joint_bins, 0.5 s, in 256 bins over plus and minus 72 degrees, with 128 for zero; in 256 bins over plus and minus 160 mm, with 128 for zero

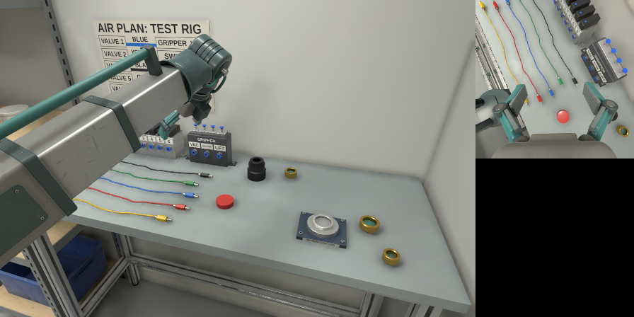R joints 19 104 103 108 35 -96 102, 728 -98 199, 27 50 -82, 90 -43 4, 96. Torso joints 593. Camera 109 -435 494, 84 25 -49, 28 -96 -2

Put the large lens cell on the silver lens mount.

139 126 129 128 113 139 151 255 128
